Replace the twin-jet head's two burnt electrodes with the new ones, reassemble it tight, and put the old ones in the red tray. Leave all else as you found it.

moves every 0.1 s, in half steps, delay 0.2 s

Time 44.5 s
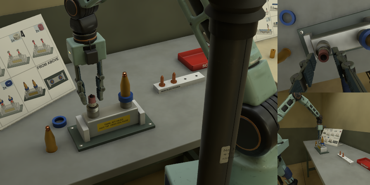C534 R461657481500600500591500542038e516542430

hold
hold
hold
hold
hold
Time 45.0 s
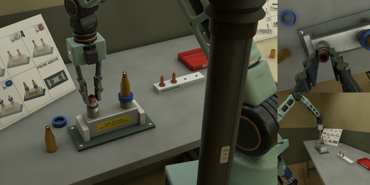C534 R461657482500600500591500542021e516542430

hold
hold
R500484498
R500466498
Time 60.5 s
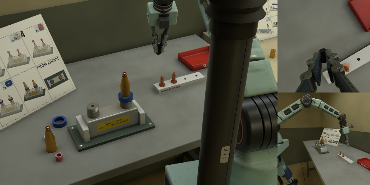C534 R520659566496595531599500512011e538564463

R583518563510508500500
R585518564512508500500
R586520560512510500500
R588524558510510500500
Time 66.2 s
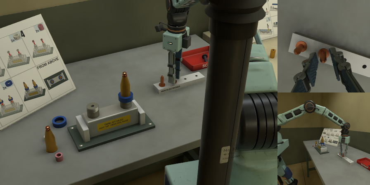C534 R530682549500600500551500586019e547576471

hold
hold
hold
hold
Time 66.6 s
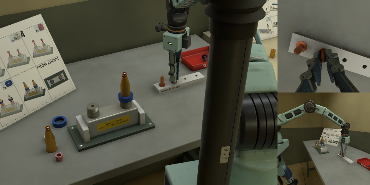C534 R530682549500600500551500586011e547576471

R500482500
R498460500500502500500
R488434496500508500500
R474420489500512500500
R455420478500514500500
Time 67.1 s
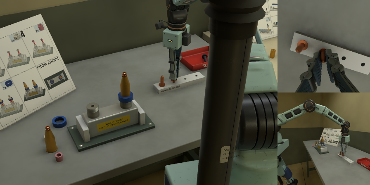C534 R530677549500600500552500585011e547571469

R437426465498516500500
R426438455498516498500
R420450449498516498500
R420464443500516500500
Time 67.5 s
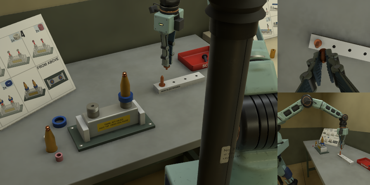C534 R519660543500600500562500579011e541561462

R418470439500518500500
R419476435498518500500
R421482431498516500500
R423486427498516500500
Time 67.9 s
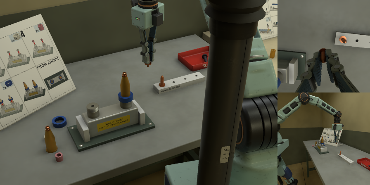C534 R501652530500600501572499570011e533553453

R425488423500516500500
R427492421500516500500
R431496419498516500500
R431500417498518500500
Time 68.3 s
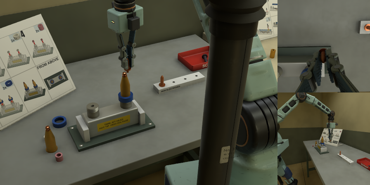C534 R484649514500600501580499561011e526546443

R435502413500518500500
R440506411500516500500
R447510416498514500500
R461514430498512500500
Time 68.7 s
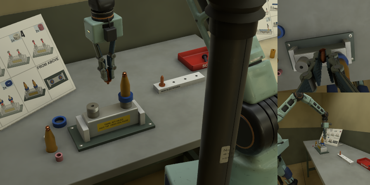C534 R469650495501600501587499549011e520542434

R474516451500510502500
R487510473
hold
R500500500498500500500
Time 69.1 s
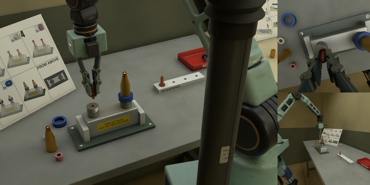C534 R462653482500600501591500542011e518541429

hold
R500502500
R500512498
R500524498
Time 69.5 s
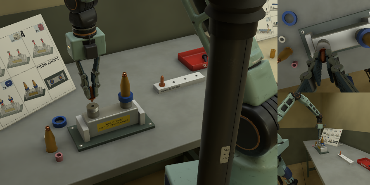C534 R461653482500600500591500542011e518541430

R500526498
R500520500
R500516500
R500516500
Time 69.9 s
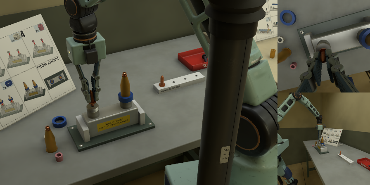C534 R461657481500600500591500542011e516542431

R500510500
hold
hold
R500500500500500500519
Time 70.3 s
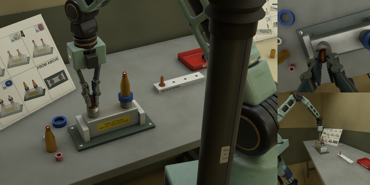C534 R461660481500600500591500542011e516543432

hold
hold
hold
hold
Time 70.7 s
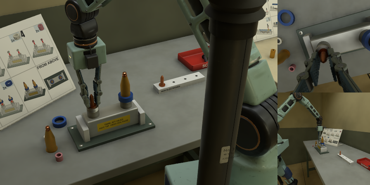C534 R461660481500600500591500542030e516543432

hold
R500488500
R500466500
R496450500500500500510
R490446500
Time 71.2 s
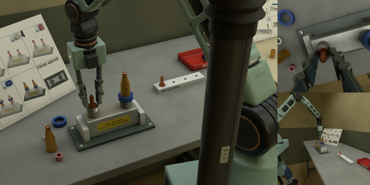C534 R461658481500600500591500542030e517542431

R466454497
R432470491
R406490486
R398514486
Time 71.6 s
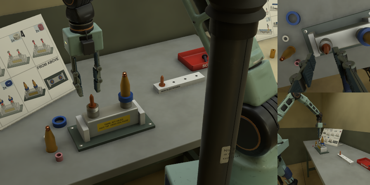C534 R456647481500600500591500542040e515542429

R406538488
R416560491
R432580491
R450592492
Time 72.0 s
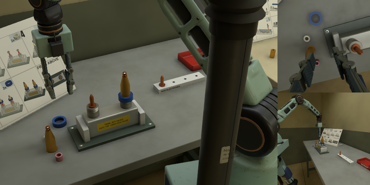C534 R435652478501600500591499542040e501554432

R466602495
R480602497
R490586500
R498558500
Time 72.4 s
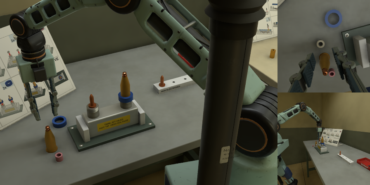C534 R425672476501600500591499542040e491567436

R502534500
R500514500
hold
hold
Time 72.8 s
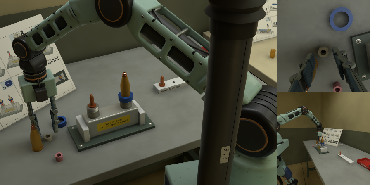C534 R424684476500600500591500542040e489571437

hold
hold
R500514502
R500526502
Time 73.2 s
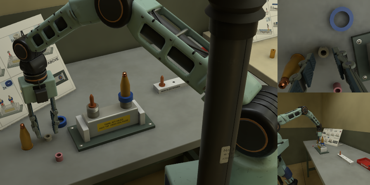C534 R424684476500600500591500542040e490571437

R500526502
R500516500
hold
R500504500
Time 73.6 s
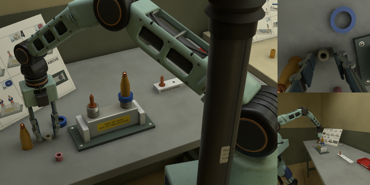C534 R424688477500600500591500542040e488574438

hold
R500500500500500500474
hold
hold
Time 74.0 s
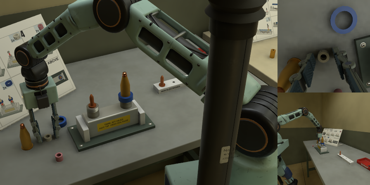C534 R424689477500600500591500542040e488574438

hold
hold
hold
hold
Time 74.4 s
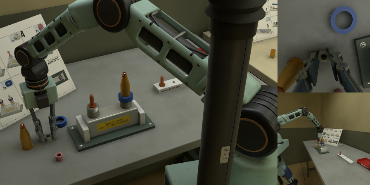C534 R424689477500600500591500542023e488574438

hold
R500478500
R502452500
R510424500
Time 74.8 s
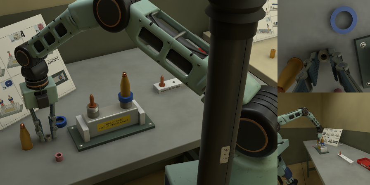C534 R424687477500600500591500542023e489573437

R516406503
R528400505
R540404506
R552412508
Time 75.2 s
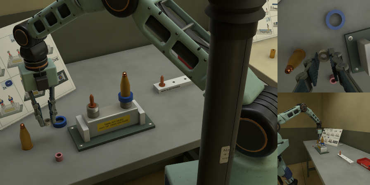C534 R428668477499600501591500542023e495561434

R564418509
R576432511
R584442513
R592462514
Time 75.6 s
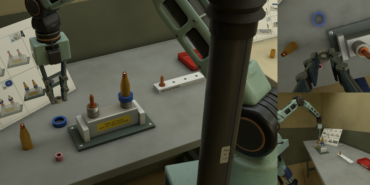C534 R441651479499600501591500542023e507548431

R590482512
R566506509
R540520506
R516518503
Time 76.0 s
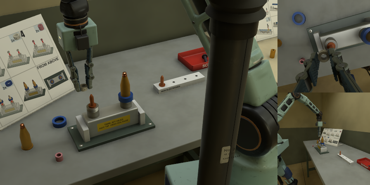C534 R459646481499600500591501542023e519540428

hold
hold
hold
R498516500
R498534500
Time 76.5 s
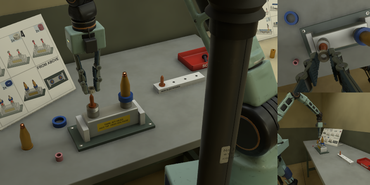C534 R461648482500600500591500542023e519540428

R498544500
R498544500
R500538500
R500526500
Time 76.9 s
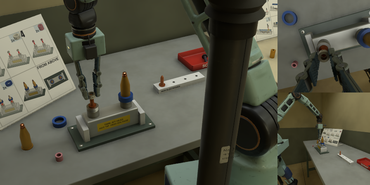C534 R461656482500600500591500542023e516542431

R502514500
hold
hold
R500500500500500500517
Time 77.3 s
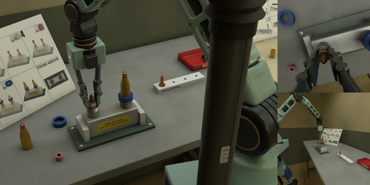C534 R461660482500600500591500542023e516543432

hold
hold
hold
hold
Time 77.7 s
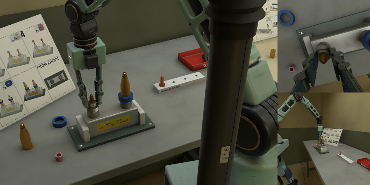C534 R461660482500600500591500542040e516543432

hold
R500488500
R500466500
R498450498500500500503
R494446494
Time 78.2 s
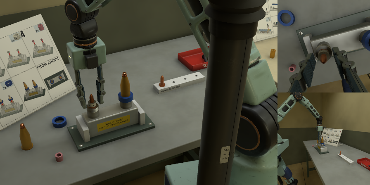C534 R461658482500600500591500542040e517542431

R479454477500500500496
R456464450
R441482430
R435506423
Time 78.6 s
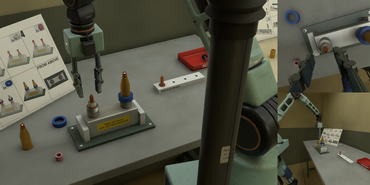C534 R458648478500600500591500542041e518539426

R439532427
R445556434
R456578446
R466592459
